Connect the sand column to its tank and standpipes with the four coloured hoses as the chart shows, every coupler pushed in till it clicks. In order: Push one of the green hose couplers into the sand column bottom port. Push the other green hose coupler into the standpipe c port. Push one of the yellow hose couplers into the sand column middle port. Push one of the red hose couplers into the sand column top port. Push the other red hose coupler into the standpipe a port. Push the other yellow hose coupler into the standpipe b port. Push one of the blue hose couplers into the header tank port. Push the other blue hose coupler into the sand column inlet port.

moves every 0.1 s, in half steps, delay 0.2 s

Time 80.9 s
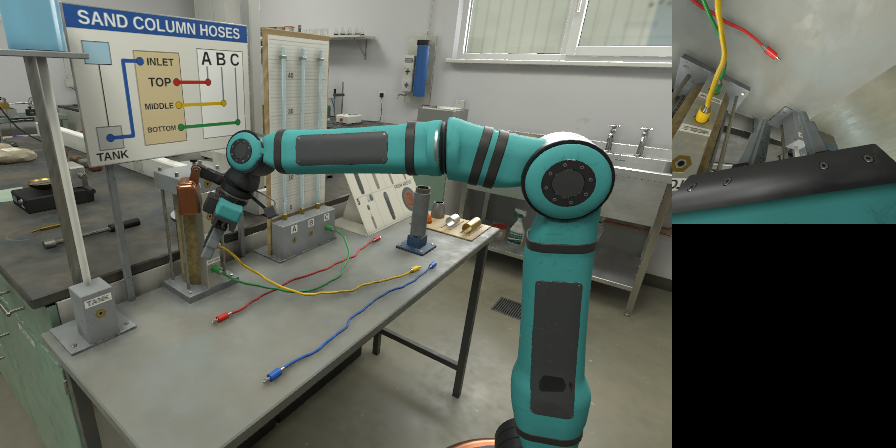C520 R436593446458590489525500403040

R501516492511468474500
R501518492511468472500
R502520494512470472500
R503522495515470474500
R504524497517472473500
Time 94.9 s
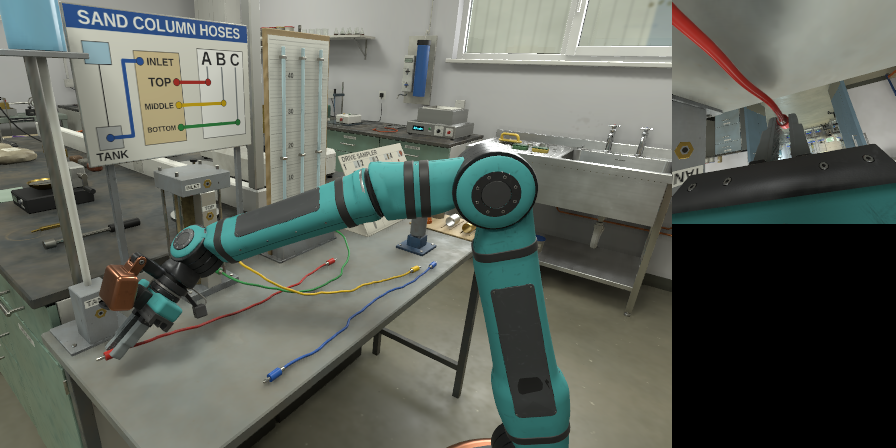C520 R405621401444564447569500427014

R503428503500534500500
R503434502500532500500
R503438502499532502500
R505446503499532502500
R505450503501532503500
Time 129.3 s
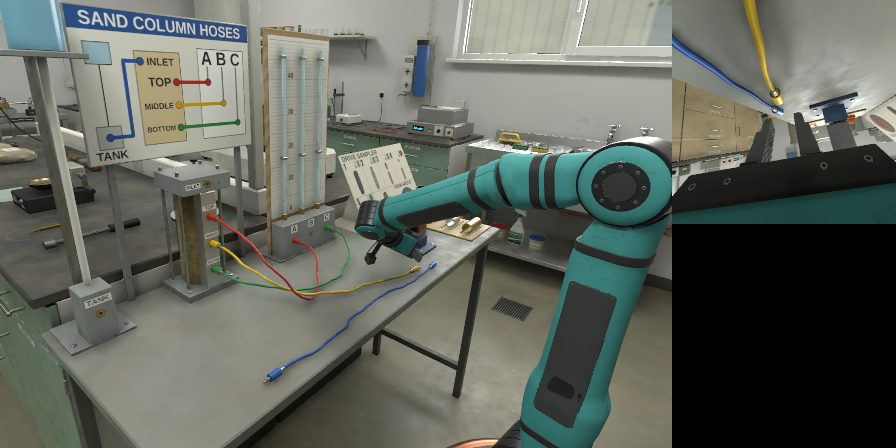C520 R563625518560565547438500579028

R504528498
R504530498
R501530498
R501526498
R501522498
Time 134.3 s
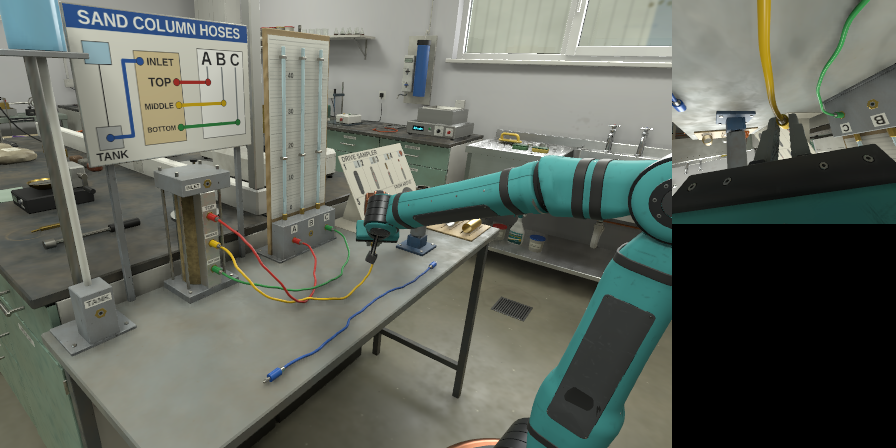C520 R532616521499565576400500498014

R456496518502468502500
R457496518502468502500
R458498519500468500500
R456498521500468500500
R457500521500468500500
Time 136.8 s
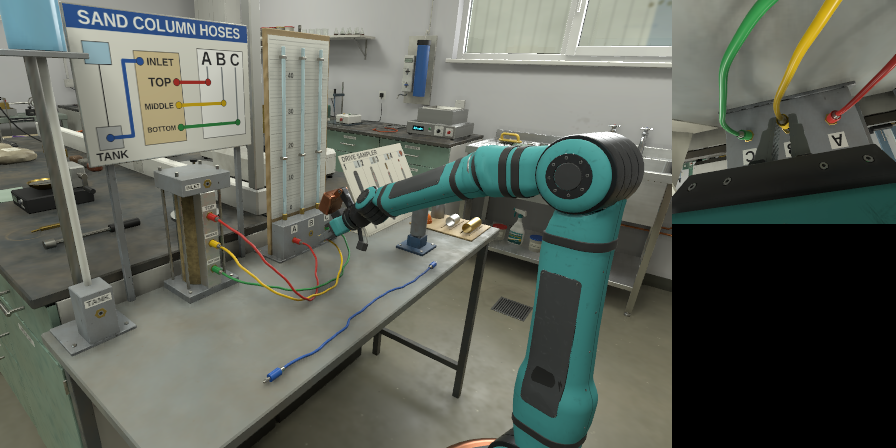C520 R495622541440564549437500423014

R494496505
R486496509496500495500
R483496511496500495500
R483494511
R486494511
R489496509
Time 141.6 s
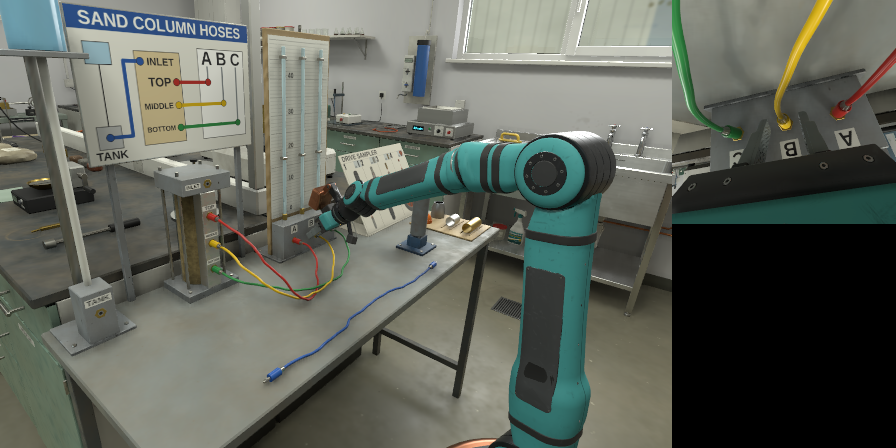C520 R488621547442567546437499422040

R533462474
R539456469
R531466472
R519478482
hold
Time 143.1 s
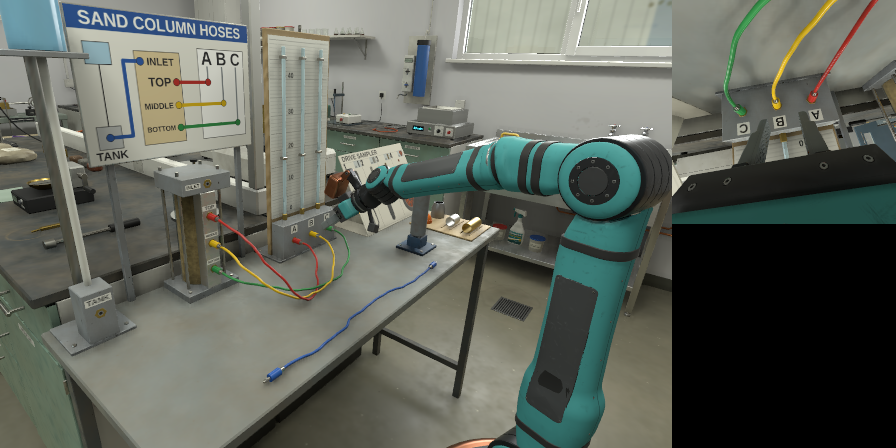C520 R500607534435565540447500415040

R541486405501456502500
R537492402500456500500
R534494399500456500500
R530496398500456500500
R528496395498456501500
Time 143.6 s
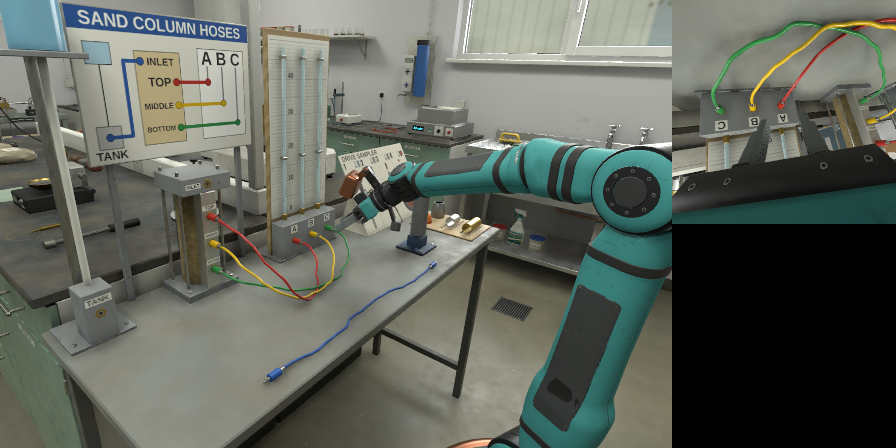C520 R509603515426564520475500403040

R526496395498456500500
R523498394498458500500
R518496392500456500500
R516496389500456500500
R512496386500456498500
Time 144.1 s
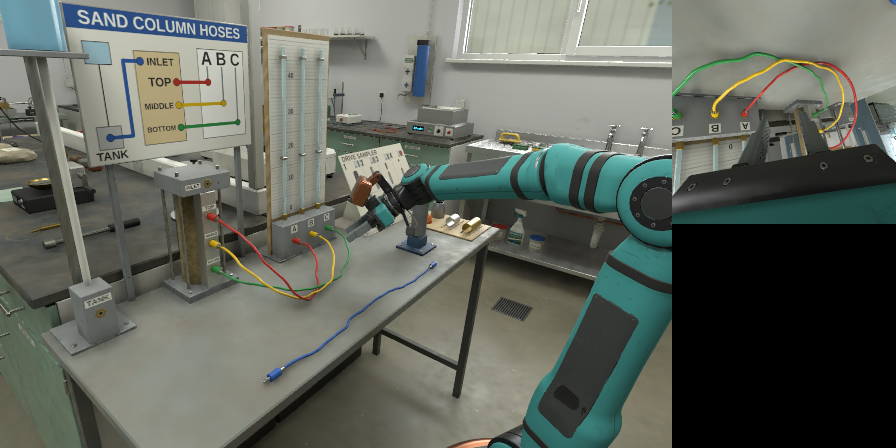C520 R513602498423564501499500400040

R507496384498456498500
R501496383498456498500
R492498380498456500500
R483500378498456500500
R469502375498458499500
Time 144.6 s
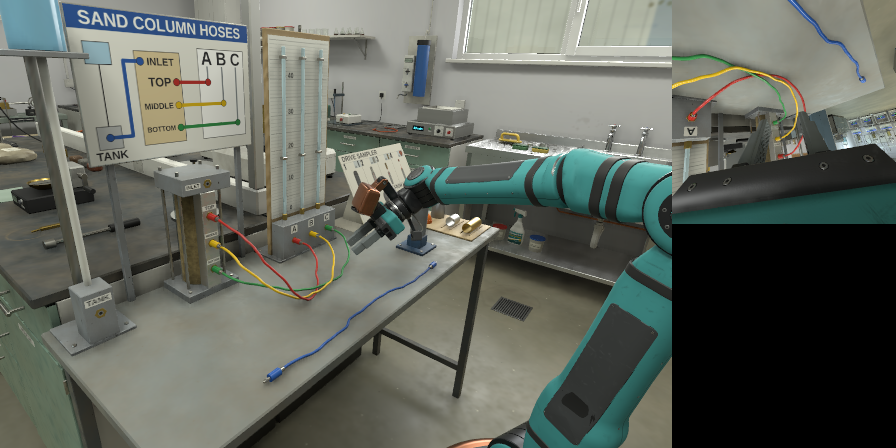C520 R514602475427564478529501404040

R460504377498460499500
R452510379500464500500
R451514387500466500500
R464512416
R477508449
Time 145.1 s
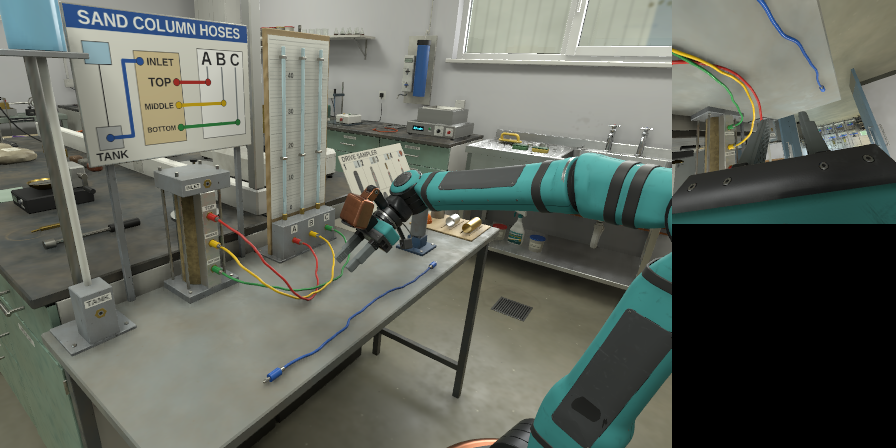C520 R508603454434564462550500414040

hold
hold
hold
R501498498
R501498496500498500500
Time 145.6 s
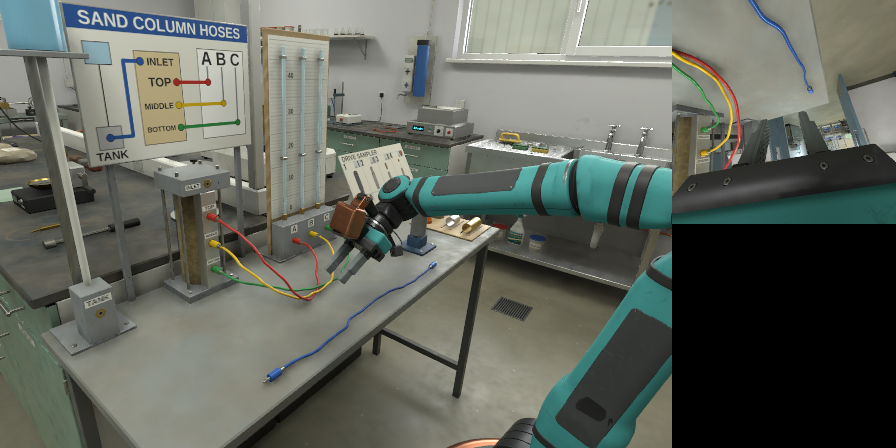C520 R504604446437564457557500418040

R495504487500496500500
R485510473500494500500
R472520453500492500500
R461526435500488500500
R452534420500486500500
R444540408500482500500
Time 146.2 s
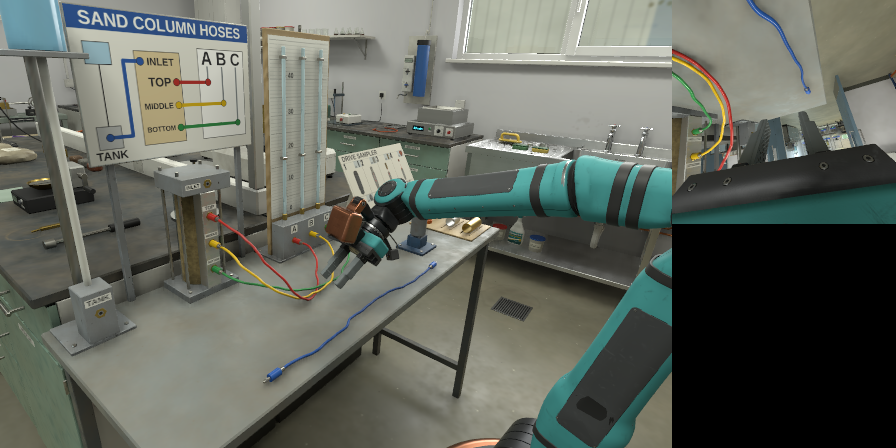C520 R501606442438564455559500420040

R441542400499482502500
R439544398499480502500
R439544397499480502500
R437544397500480500500
R441542402500482500500
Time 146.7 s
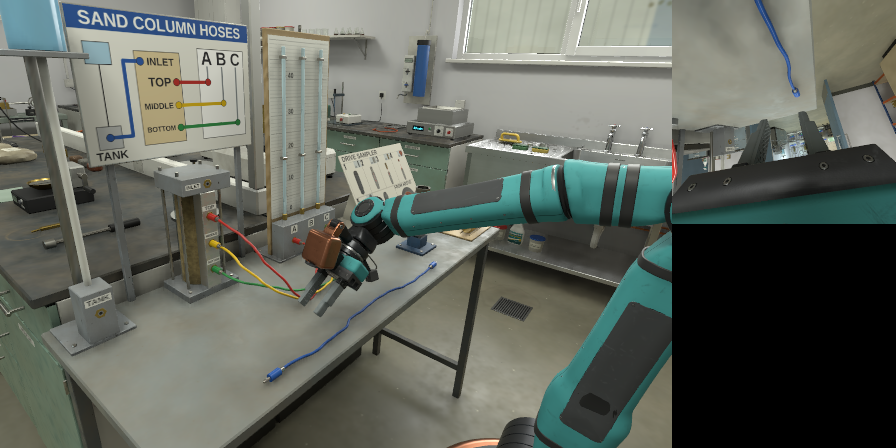C520 R490614425444564448568500427040

R447538409500484500500
R455530424499486501500
R466524439499488501500
R478516463
R490508479
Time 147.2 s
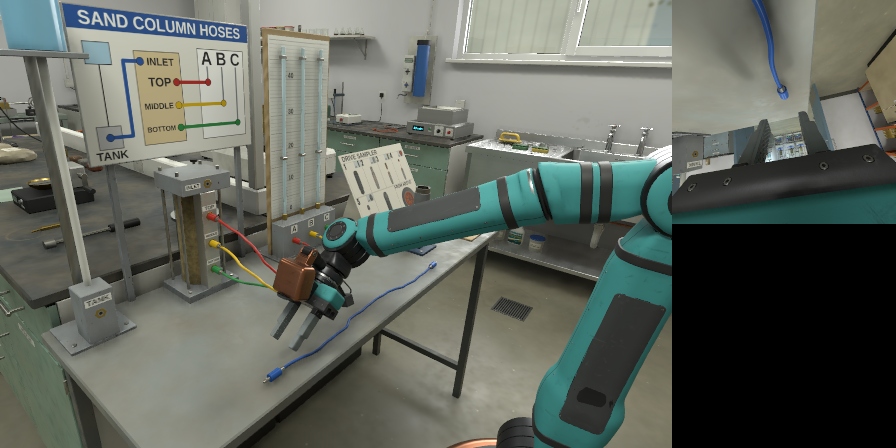C520 R480621408450565442576500435040

hold
hold
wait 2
R500506497
R499514496
R499522496
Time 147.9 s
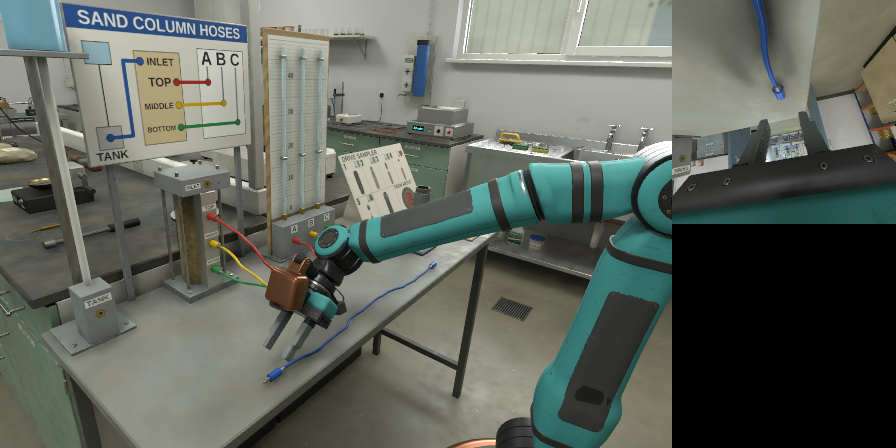C520 R478623405451564441577500437040

R499526496
R497530497500502500500
R497532497
R499534496
R500532497
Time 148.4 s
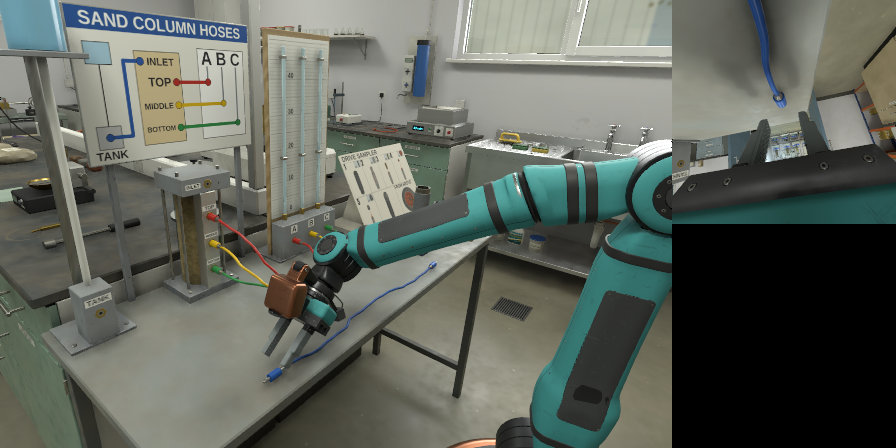C520 R477627404451564441577500437040

R502526499
R502522499
R502516499
R502512499
R503508500
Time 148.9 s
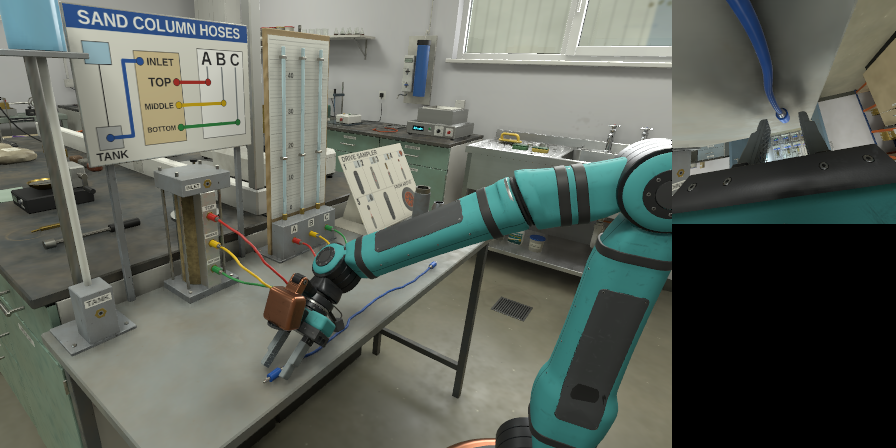C520 R477633403451564441577500436040

hold
hold
hold
R503500500500500500460
hold
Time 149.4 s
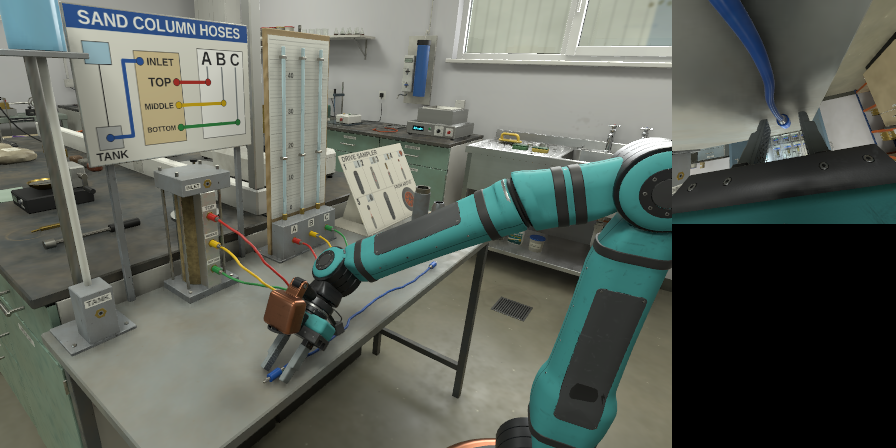C520 R477635403451564441577500436040

hold
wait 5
R502498499
R502494499
R502488499
R502482499
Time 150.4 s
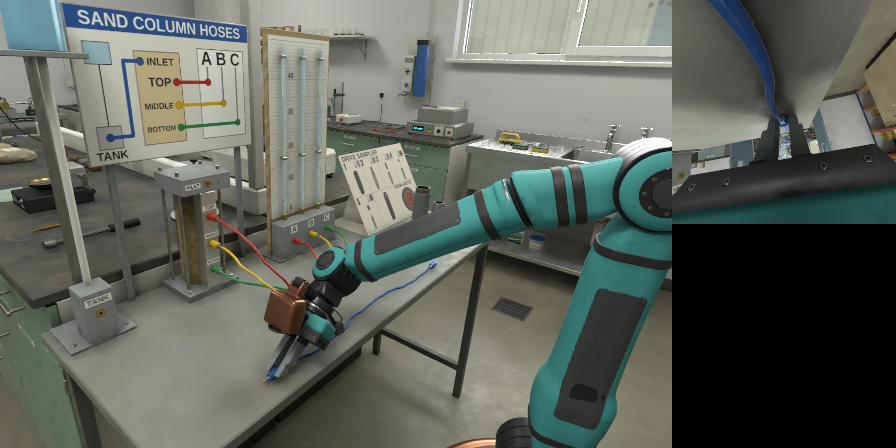C520 R477635404451564441577500436014

R502478499
R500476497
R494478492
R483480486501502502500
R470478476500504500500
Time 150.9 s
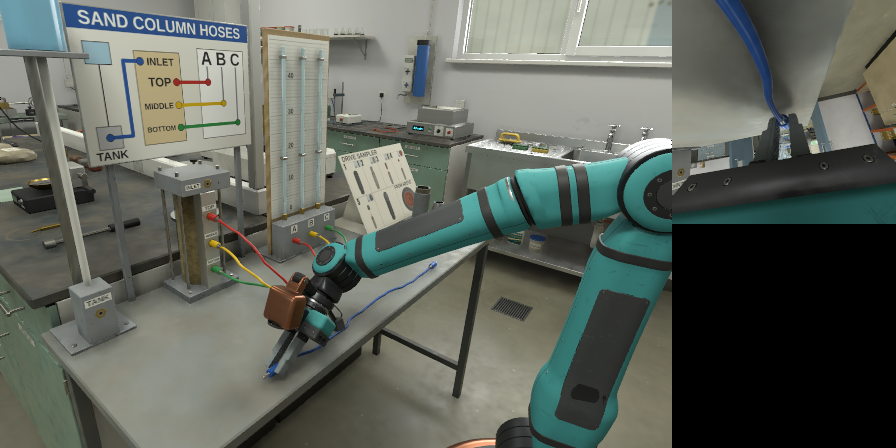C520 R477631403451564441577500436014

R458476465500508500500
R444472456500510500500
R437470451500514500500
R428468452501516501500
R426468454500518503500
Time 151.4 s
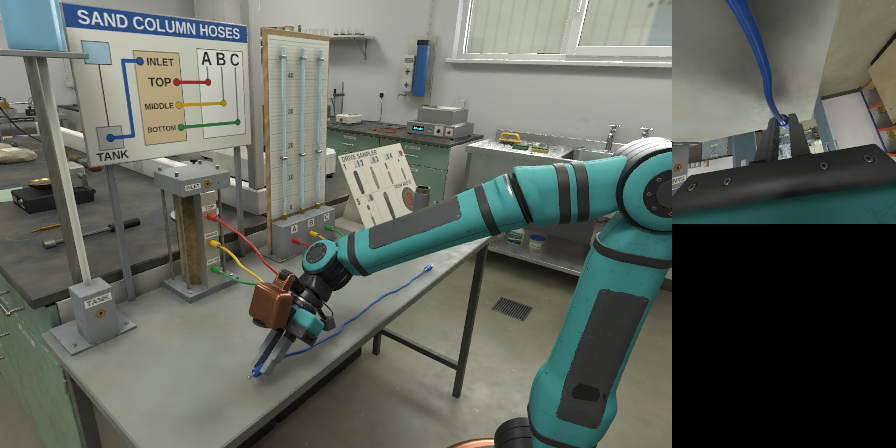C520 R470628398449565443574500433014

R425468461500522503500
R425472470499526501500
R427476481499530501500
R431480490499532501500
R437482495499532502500
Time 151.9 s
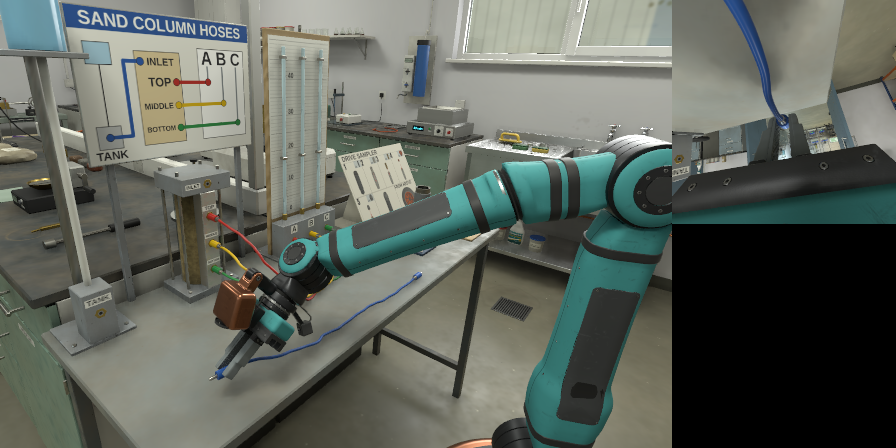C520 R454622390441565451563500423014

R440484500500532503500
R444486503502532501500
R446488506502532501500
R449488508500532500500
R450488510499534502500
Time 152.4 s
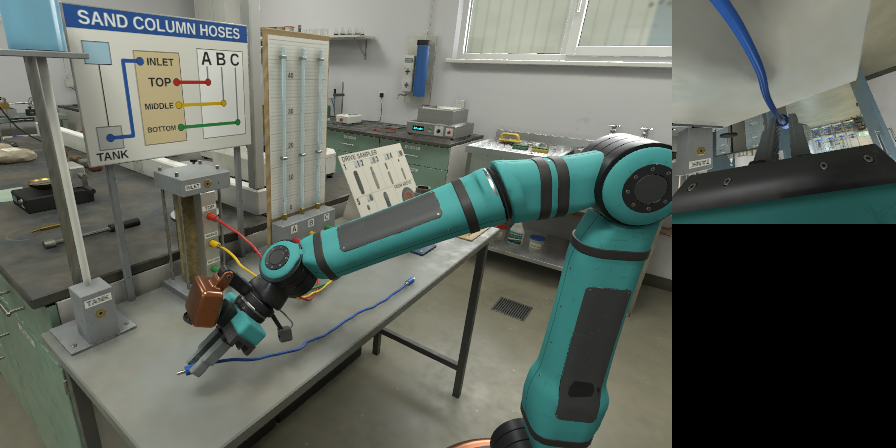C520 R443620390433564463548500412014

R452490513499534502500
R453492515499534502500
R455492518500532500500
R456494520500532500500
R459494522502532501500
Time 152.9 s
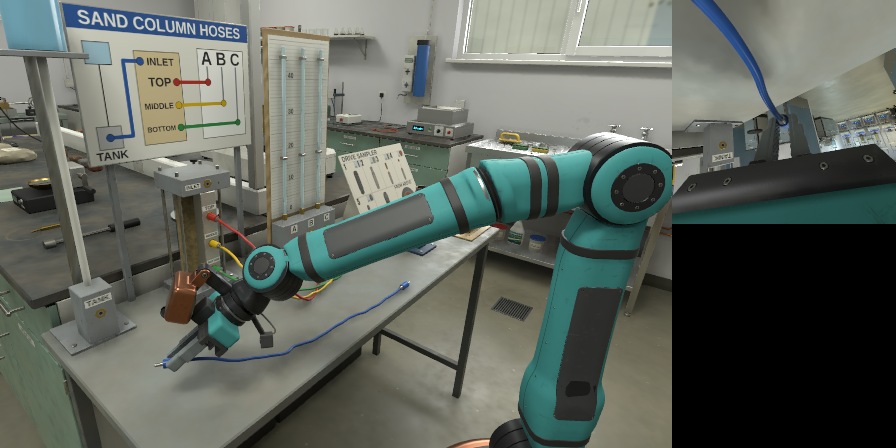C520 R434619392427564478528500404014

R460494524502532502500
R460494527502532502500
R461496529500532502500
R461496528500532500500
R460494530500532500500
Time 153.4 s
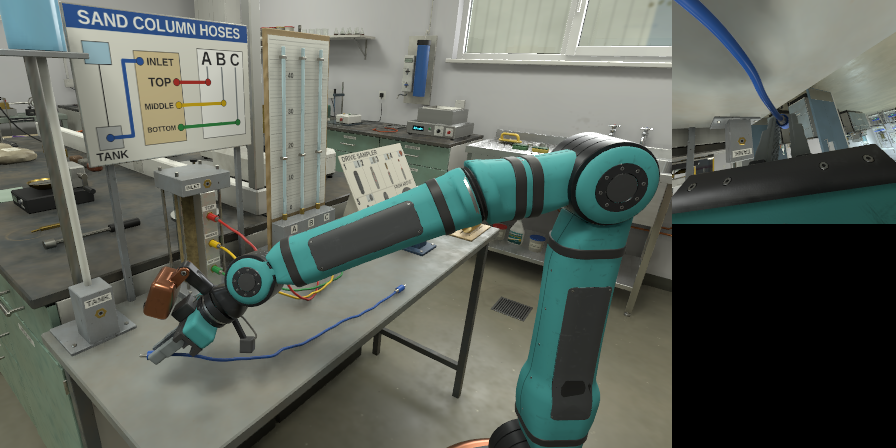C520 R425619397424564495506500400014

R459496531500532500500
R461496533500534502500
R460494532500534502500
R459496532500534502500
R458494532500532502500
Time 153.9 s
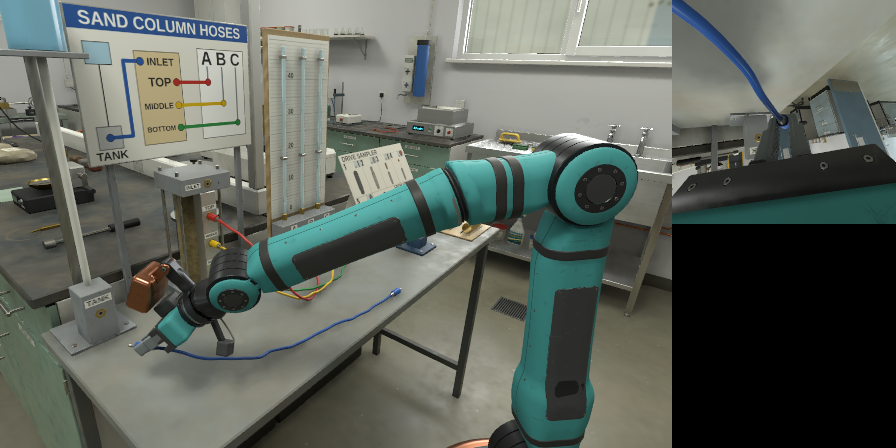C520 R417619402425565511485500401014

R459494532500532502500
R461496534500532502500
R462496533501534502500
R460498534500534500500
R459498534500534500500
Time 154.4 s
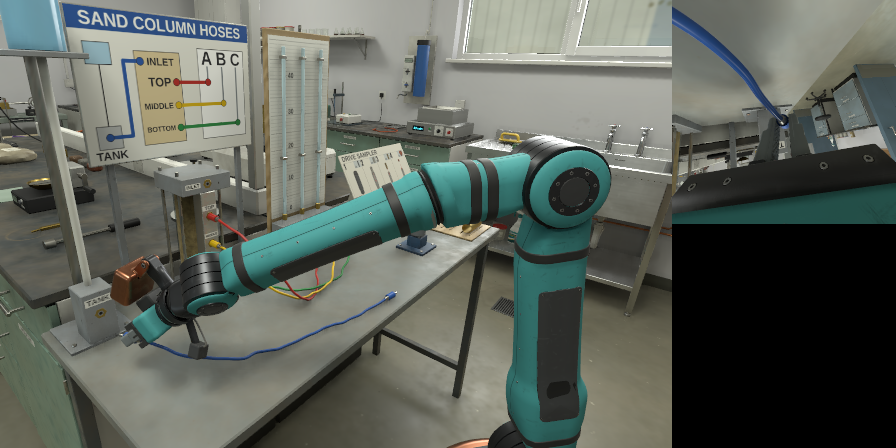C520 R410619408427564525468500405014

R460498534500532500500
R461498534500532500500
R462496531501530502500
R466496529501528502500
R472496523501522502500
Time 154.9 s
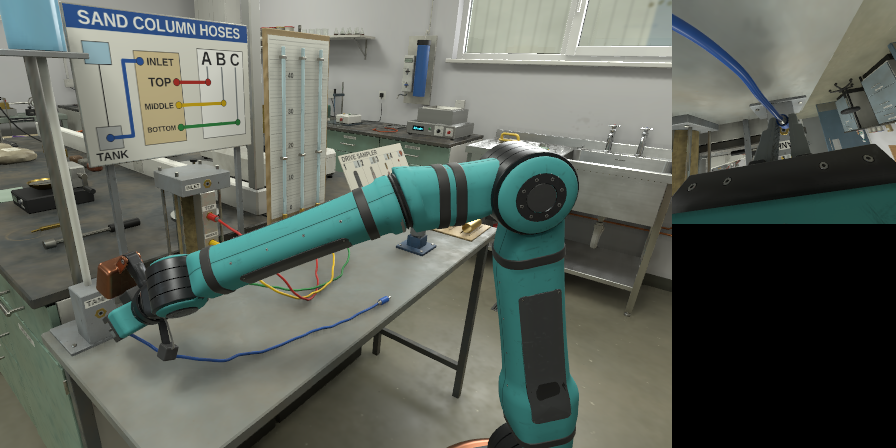C520 R402619414434565539448499414014

R478496517500518500500
R487496512
hold
hold
hold
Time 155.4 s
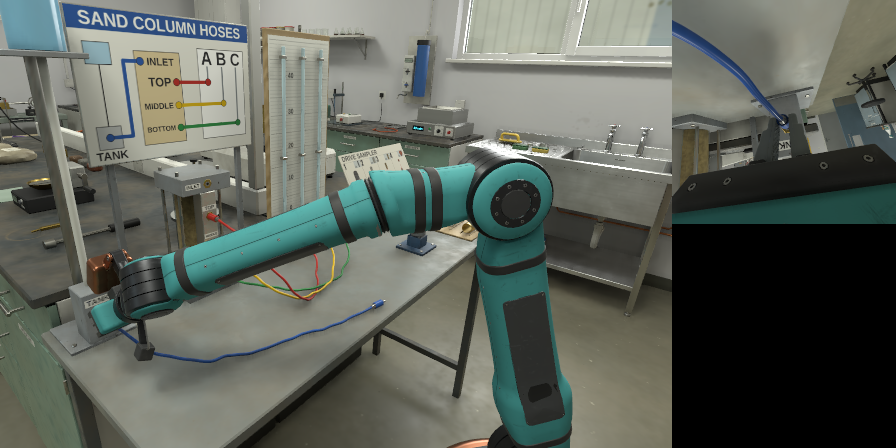C520 R397619418440564547438499422014

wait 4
R504496502
hold
hold
R498496504
R493496508
R488496514
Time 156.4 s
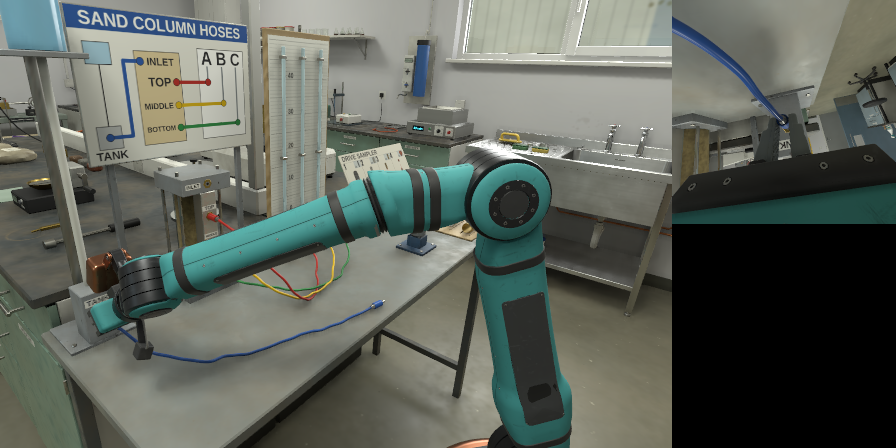C520 R396619419440564548437499422014

R485496517
R484496518
R485496517
R487496513
R490496510
